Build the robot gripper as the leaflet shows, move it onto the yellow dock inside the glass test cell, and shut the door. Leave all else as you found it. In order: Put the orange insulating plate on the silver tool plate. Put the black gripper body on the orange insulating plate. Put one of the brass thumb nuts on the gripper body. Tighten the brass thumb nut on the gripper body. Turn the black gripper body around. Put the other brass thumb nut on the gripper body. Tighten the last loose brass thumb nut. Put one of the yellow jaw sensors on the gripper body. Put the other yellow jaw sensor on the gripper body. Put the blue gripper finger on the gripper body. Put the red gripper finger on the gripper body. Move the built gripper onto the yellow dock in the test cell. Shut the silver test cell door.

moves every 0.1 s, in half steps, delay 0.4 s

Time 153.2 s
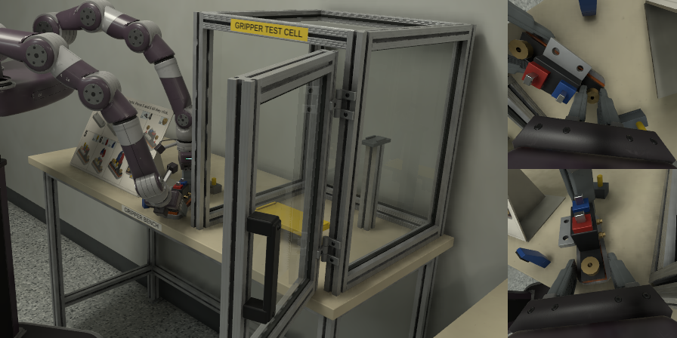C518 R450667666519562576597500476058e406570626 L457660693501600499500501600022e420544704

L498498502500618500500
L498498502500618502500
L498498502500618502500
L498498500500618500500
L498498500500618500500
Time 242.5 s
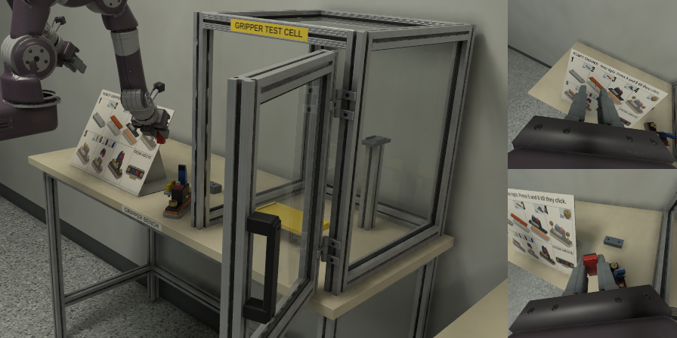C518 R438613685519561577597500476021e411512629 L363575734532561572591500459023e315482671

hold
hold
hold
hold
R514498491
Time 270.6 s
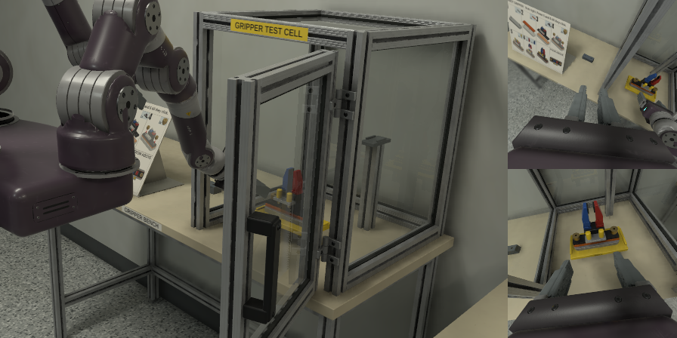C518 R502626609559557558571499429076e453540534 L426575616532562572591500459023e377482552

B472508500
B485504500
hold
hold
hold
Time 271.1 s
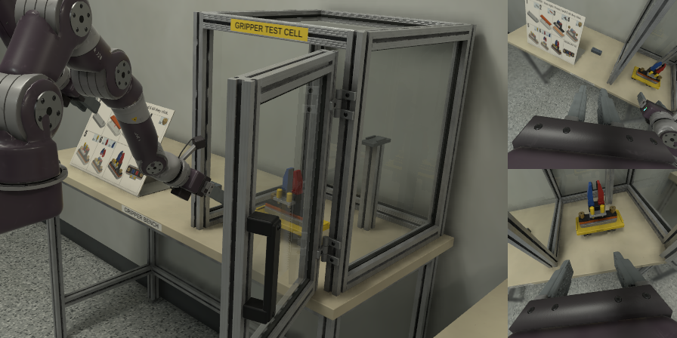C518 R482626595559557558571498429076e433540521 L405575602533562572591500459023e357482539

hold
hold
R481478478494486493460
R471462459487472486460e494452462 Le502500500
R463446441481458479460e494426452 Le502502502
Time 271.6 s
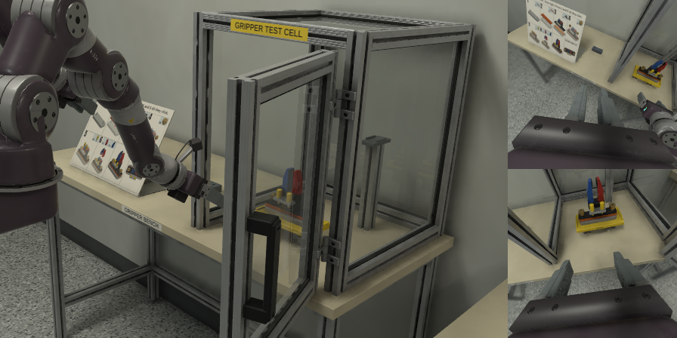C518 R482627595558557557571499429076e433540520 L406576603532562572591500459023e356482538

R456438430478450474463e495410450 Le500498500
R452434418478446472500e499400449 Le500500500
R452432412477444470500e504398450 Le500500500
R460432410480444472500e512400450 Le500500500
R468434407484446473500e518406451 Le500500500
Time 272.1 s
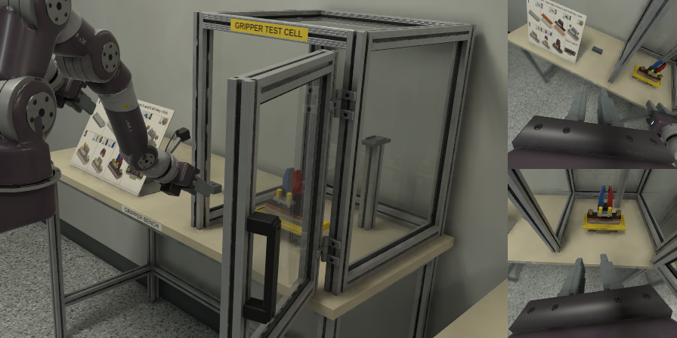C518 R475616584550557565585480452000e431526510 L405576602532562572591500459023e356482538

R477436401486448474500e528410451 Le500500500
R486440399489450478500e538418449 Le500500500
R496444396492454483500e547426445 Le500500500
R504448395495460487500e555436441 Le500500500
R510452394496466489500e549446432 Le500500500
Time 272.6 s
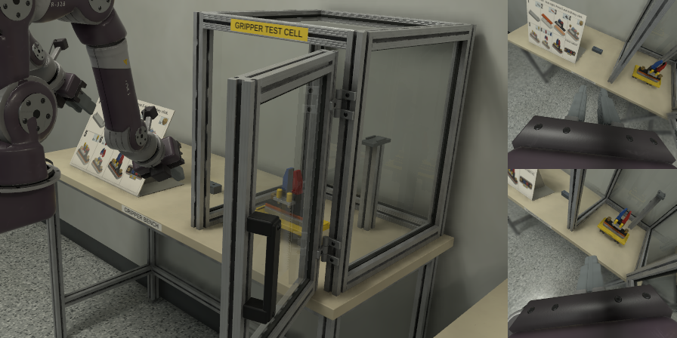C518 R465599561531558575588453500000e434500497 L405576602532562572591500459023e356482538

R513456391498468490500e530456420
R515460390498472492500e517466417 Le502498500
R514462386499476494500e507470421
R511464387499480494500
R506466386499482494500
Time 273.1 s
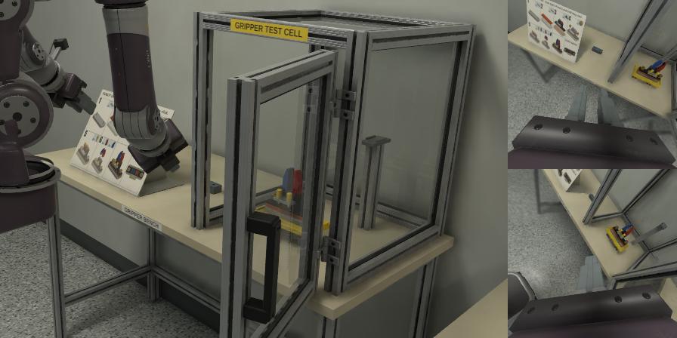C518 R467586533512559580576442531000e444484480 L405576602532562572591500459023e356482538

R502470387498484492500
R499470384498486492500
R496472384498486490500
R497474382497486488500
R502478385499484486500
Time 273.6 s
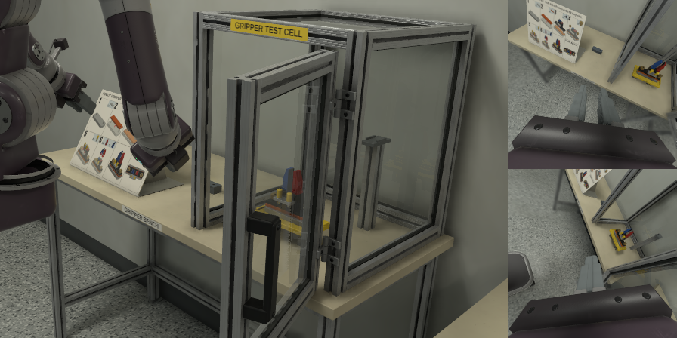C518 R469576502502559581565438544000e443478461 L405576602532562572591500459023e357481539

R510482383499482484500
R525488386501480484500
R540492389500478482500
R558496398500476482500
R570498409500476482500
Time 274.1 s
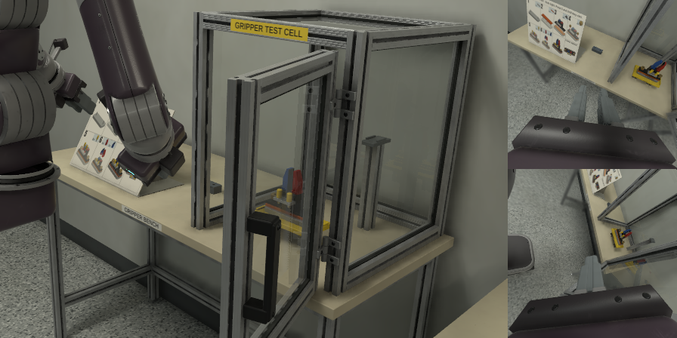C518 R470570472499560580551431552000e441477447 L405576602532562572591500459023e357481539

R586502424500478482500
R593502439501480484500
R599502458501484485500
R602502478500488490500
R594500500500492492500
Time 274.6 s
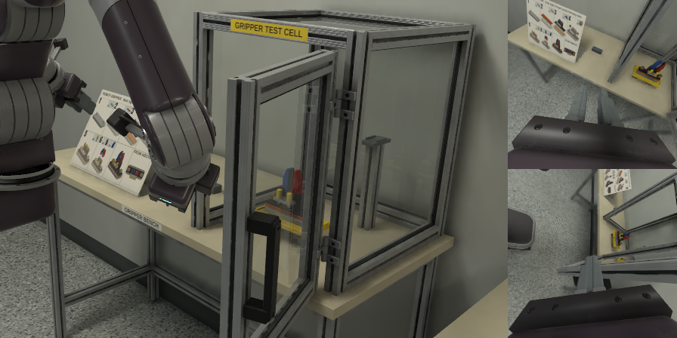C518 R485569446492560580528424559000e452487433 L405576601532562572591500459023e357481539

R586500520500494492500
R570498540501496494500
R558498553
R543498558
R531500559
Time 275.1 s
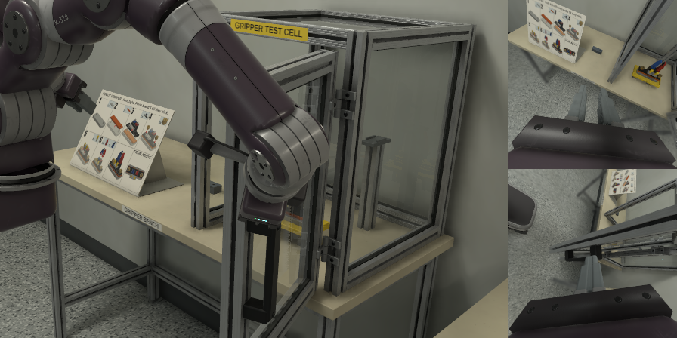C518 R510569442488560579515422561000e468501430 L405576601532562572591500459023e356481539

R521498551499500496500
R515498540
R507498523
R502498510502502500500
R498498500
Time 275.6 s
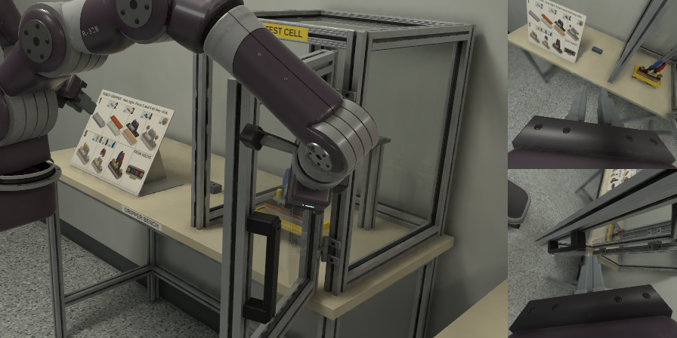C518 R521569455488560579513422562000e473503437 L405576602532562572591500459023e357481539

hold
hold
hold
R497498503
R497500505
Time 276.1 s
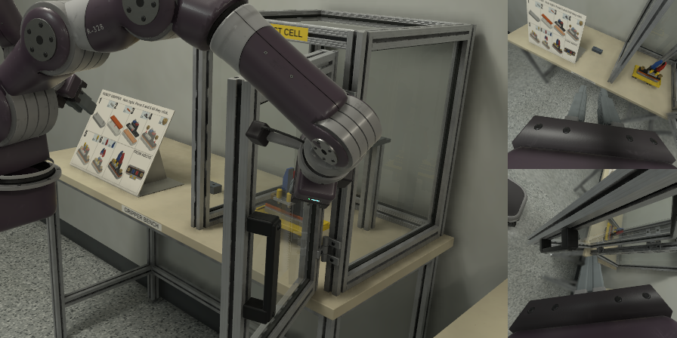C518 R522569458489560579512422561000e474502439 L405576602532562572591500459023e357481539

hold
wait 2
R485498505498502502500
R472498510497506507500
R460496515498508509500
R456496516498508511500
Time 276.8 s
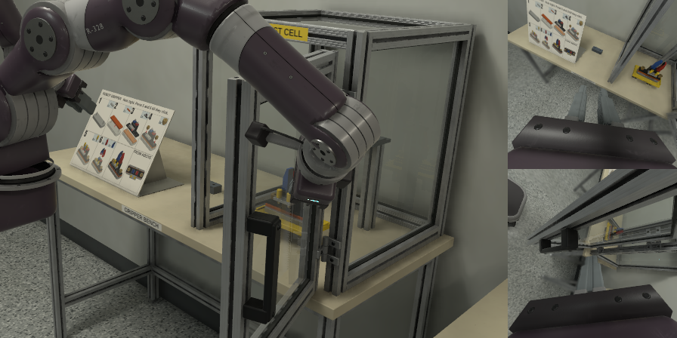C518 R522570459489560579512422561000e474502439 L405576602532562572591500459023e357481539

R456496516498508511500
R454498516499508513500
R456498516498508511500
R457498518498506511500
R455496520498506511500
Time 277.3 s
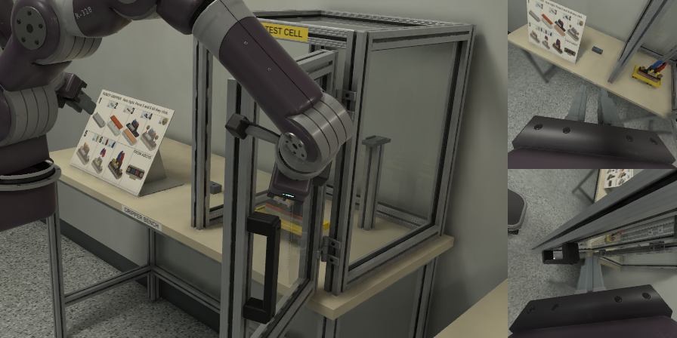C518 R514569462489560579522424561000e469495441 L405576602532562572591500459023e357481539

R452498523499506513500
R450496525499508513500
R447498528499508513500
R438498536499508513500
R431498541499508513500
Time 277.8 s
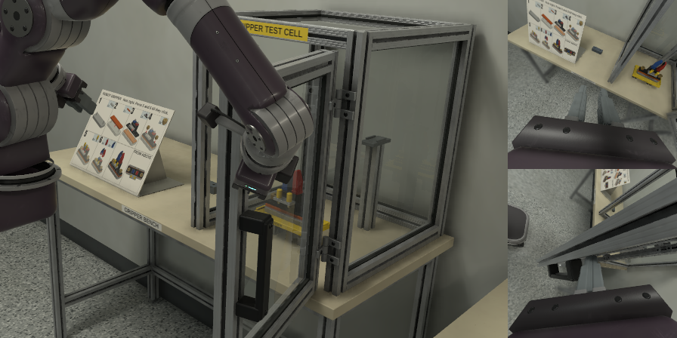C518 R503570467489560579534428560000e462489444 L405576602532562572591501459023e357481539

R425496551497506515500
R419496560497504515500
R414496574497502515500
R411498582497502515500
R413498592497500515500e451480549
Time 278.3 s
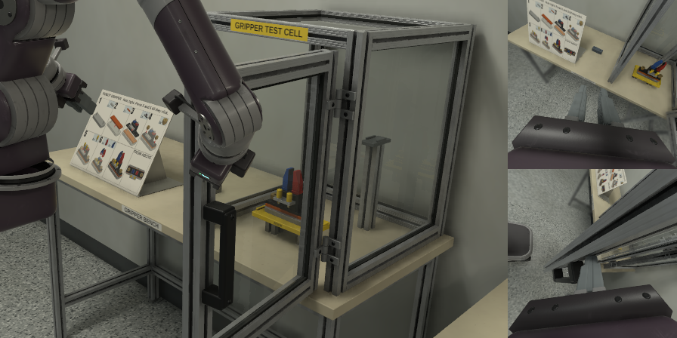C518 R487570477489560579547433558000e453482450 L405576602532562572591501459023e357481539

R417498598499500513500
R422496603500500510500
R429496605499500506500
R438498610500498502500
R445498614
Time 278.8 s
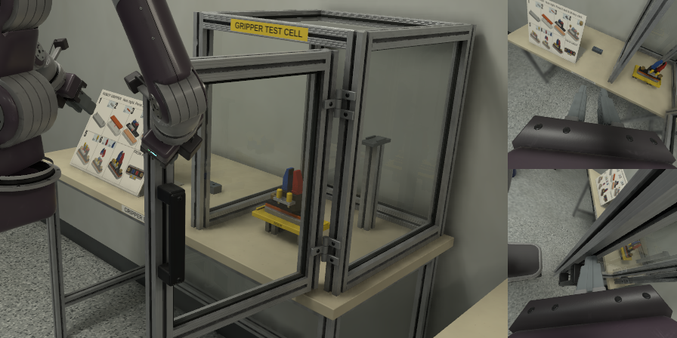C518 R466570499483561577556441558000e441475462 L405576602532562572591501459023e356482538

R455496616503498497500
R464496616503502493500
R471496621503508493500e485502544
R477496624503514493500e493504551
R489496627503522495500e491508555
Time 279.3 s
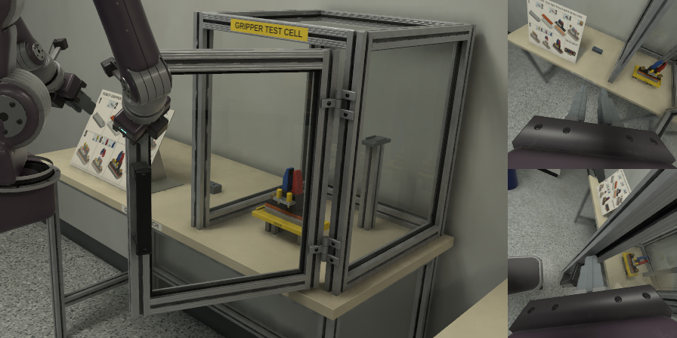C518 R450570529481561577556443559000e431473474 L405576602532562572591500459023e356482538

R495496630503528495500e491512561
R503496628503530497500e490516566
R509496629503534497500e488522570
R517496627502536498500
R523494628502536498500
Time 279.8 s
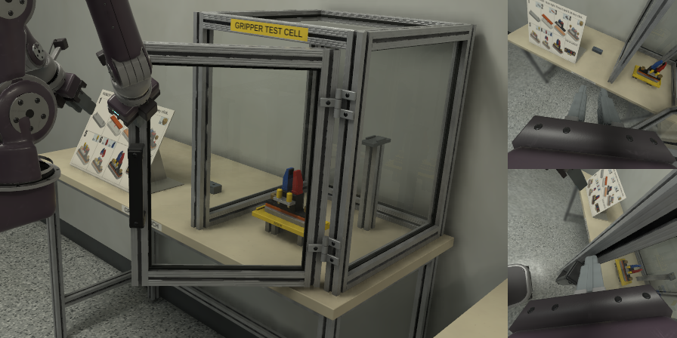C518 R445570562495561579562440551000e428474487 L405576602532562572591500459023e356482538

R531494624504534499500
R535496615504532499500
R538496602502528500500
R539494594502524502500
R538496580504520501500
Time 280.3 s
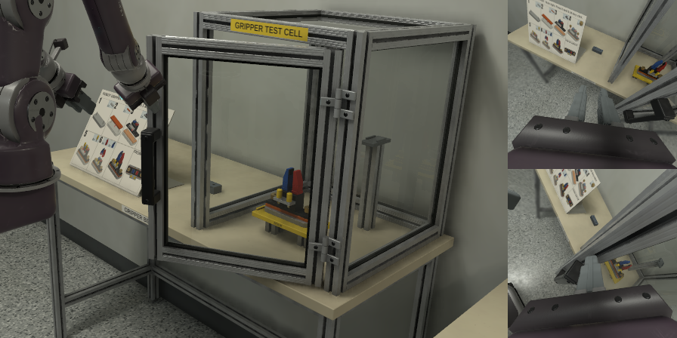C518 R450570595519561577574439530000e425482506 L405576602532562572591500459023e356482538

R537496568504518501500
R535494556504516501500
R531492549504514501500
R527494541502510502500
R526496535502508502500
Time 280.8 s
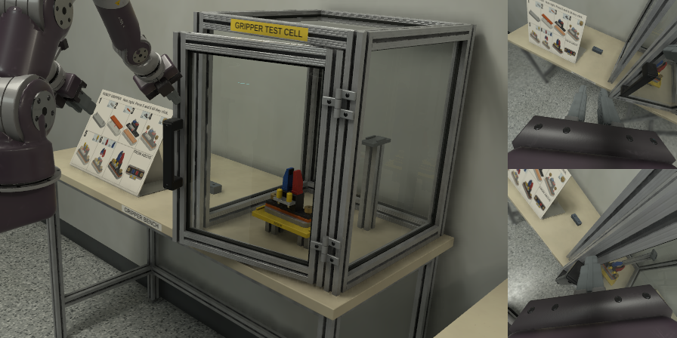C518 R460570617533561572579441514000e427491523 L405576602532562572591500459023e356482538

R525496529502508500500
R522494526502508500500
R516494519502506502500
R511496514
hold
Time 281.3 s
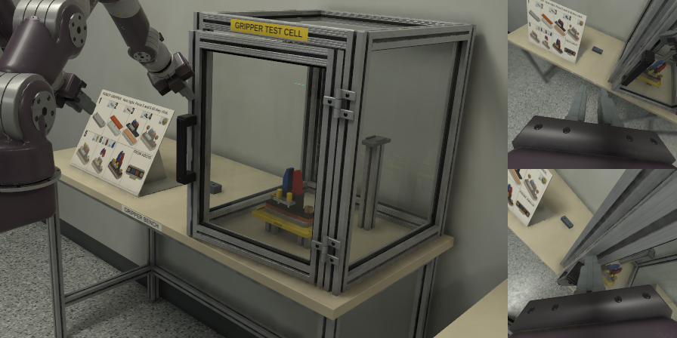C518 R466570627539561569581442506000e429497530 L405576602532562572591500459023e356482538

R502496502502500500500
R500496498
hold
hold
hold
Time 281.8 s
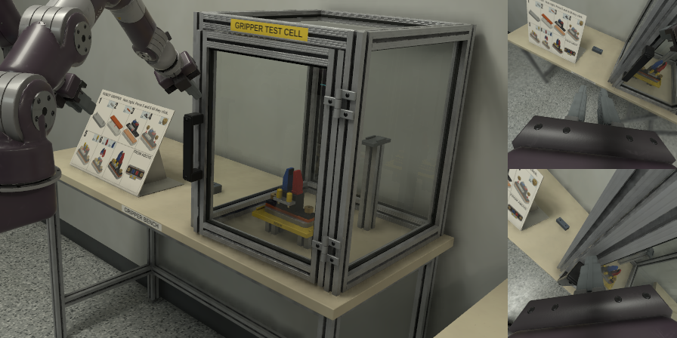C518 R469570631540561568582443503000e430500532 L405576602532562572591500459023e356482538

hold
R501498496
R503498493
hold
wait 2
R502498500
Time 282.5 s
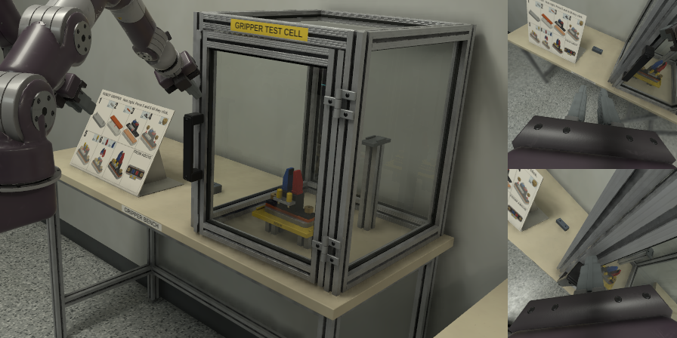C518 R469569631540561569582443503000e431500532 L405576602532562572591500459023e356482538

R505498503500502500500
R506498507
R506498509
R508498509502502500500
R510498510502504502500
R508498510
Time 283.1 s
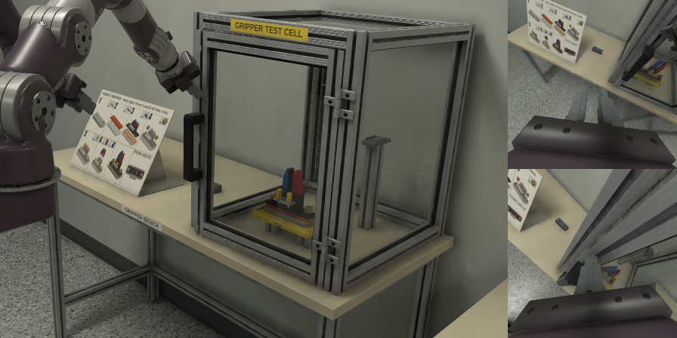C518 R470569631541561568582443502000e431501533 L405576602532562572591500459023e356482538

R508498509
R508496507500502500500
R507498505
hold
hold
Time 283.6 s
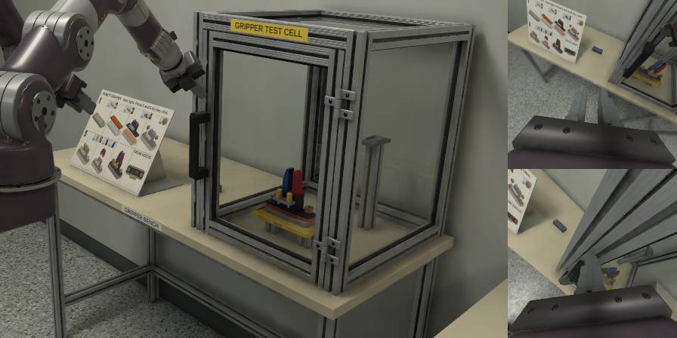C518 R472570635542560568582443500000e432504535 L405576602532562572591500459023e356482538

hold
R494498493
R486498485
R476498474
R468496466502500500540
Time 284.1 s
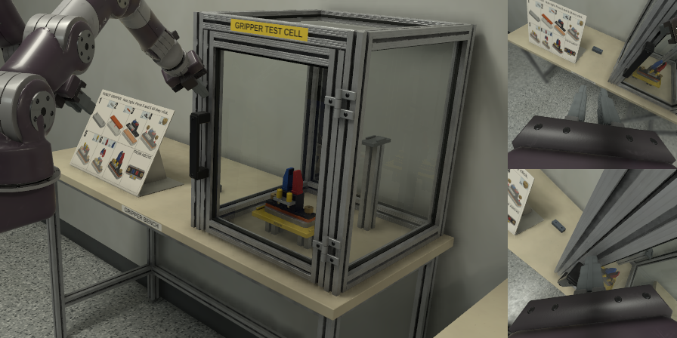C518 R473570635542561567583444500000e432505535 L405576602532562572591500459023e356482538

R462498455502500500540
R456498448500500500540
R454500447498500500540
R456500448498500500540
R461500453500502500540
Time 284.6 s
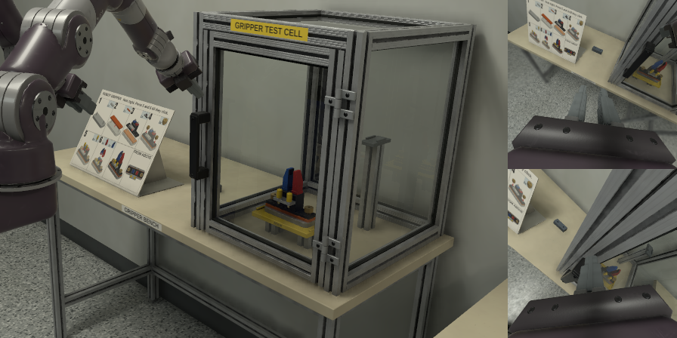C518 R468569631542560568582443499000e429499532 L405576602532562572591500459023e356482538

R467500462500502500529
R480500476
hold
hold
hold
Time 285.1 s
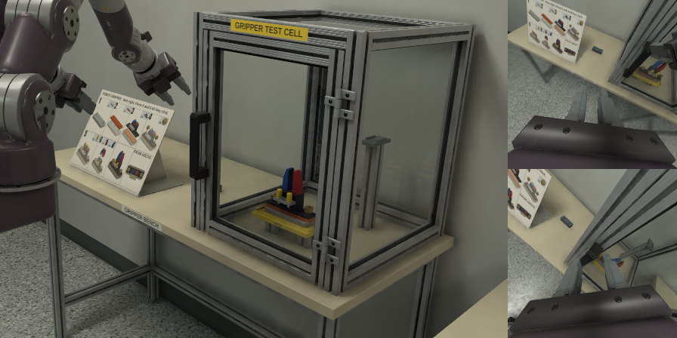C518 R457569619542560568582443499055e423490525 L405576602532562572591500459023e356482538

hold
R499498496
hold
hold
hold
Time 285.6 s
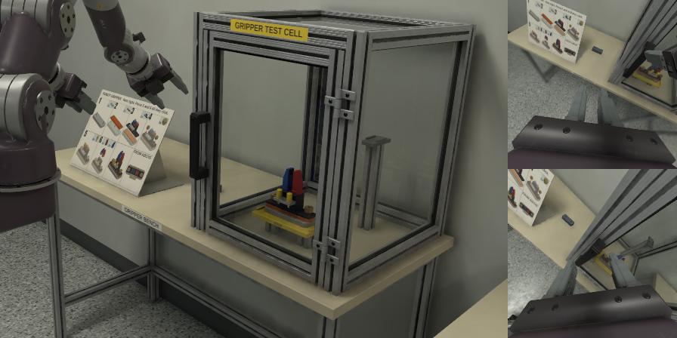C518 R456569617542560568582443499060e422490525 L405576602532562572591500459023e356482538

hold
hold
hold
hold
hold
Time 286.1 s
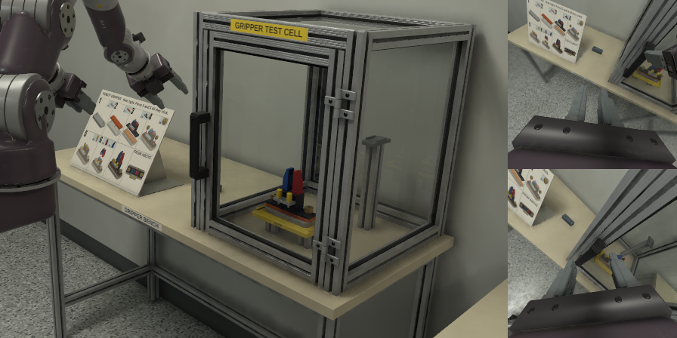C518 R456569617542560568582443499060e422490525 L405576602532562572591500459023e356482538

hold
hold
hold
hold
hold
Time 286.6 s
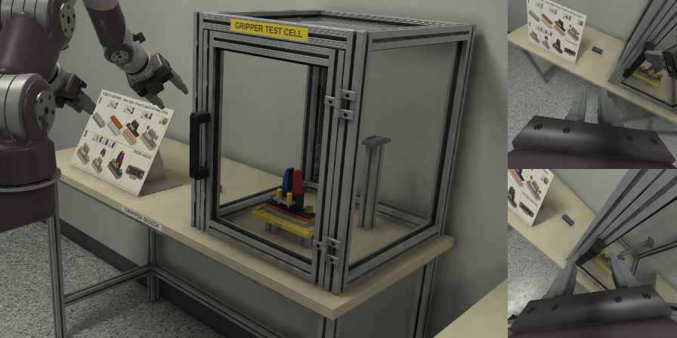C518 R456569617542560568582443499060e422490525 L405576602532562572591500459023e356482538

done
